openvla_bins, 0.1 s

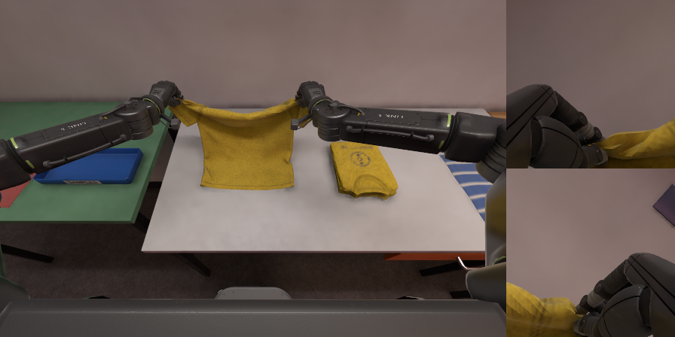R 145 -216 620, -9 -8 99, -10 -99 -9, 0, tips 12 32 104, 19 43 106, 4 44 108, -11 39 103, -23 40 92. L -233 -219 626, 11 -8 99, -13 99 9, 0, tips 13 -33 104, 19 -42 106, 3 -40 105, -10 -39 102, -23 -40 92. Base. Head 0 54. Camera 1455, 0 -58 -82

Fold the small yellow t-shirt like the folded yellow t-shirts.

129 132 125 128 128 128 0 128 128 128 128 128 128 128 128 128 128 128 128 128 128 128 129 133 125 128 128 128 0 128 128 128 128 128 128 128 128 128 128 128 128 128 128 128 133 129 128 128 128
